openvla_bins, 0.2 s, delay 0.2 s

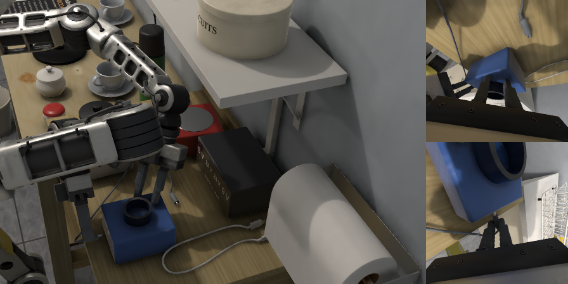R -254 187 1177, 21 98 0, 32 -7 -94, 11. L -138 111 1215, -25 95 17, 92 29 -26, 29. Camera 954, 6 -76 -64

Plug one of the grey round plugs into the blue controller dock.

133 127 130 128 128 128 0 128 129 129 128 128 128 67
